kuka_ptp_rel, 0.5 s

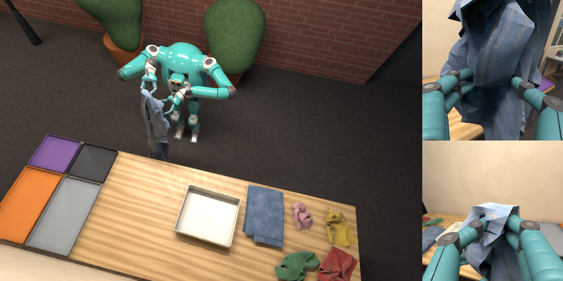R joints 96 40 -35 106 -151 83 -36, 577 -24 1398, 96 26 -9, 27 -96 0, 0, tips 0 -11 145, 12 5 148, -12 6 148. L joints 89 63 -59 119 -155 47 -15, 574 35 1255, 85 -52 -9, -52 -85 0, 57, tips 0 37 146, 12 -37 147, -12 -37 147. Torso joints 482. Base. Camera 1376 495 2483, -48 -7 -87, -23 97 5

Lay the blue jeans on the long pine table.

L: PTP_REL {A1 0.23, A2 -1.03, A3 -0.25, A4 -1.61, A5 -0.02, A6 -0.53, A7 -0.51}
L: GRIP(40.4)
L: SET_thumb({thumb_x 0.0, thumb_y -1.9, thumb_z 0.2})
L: SET_index({index_x 0.0, index_y 3.0, index_z -0.2})
L: SET_middle({middle_x 0.0, middle_y 3.3, middle_z -0.2})
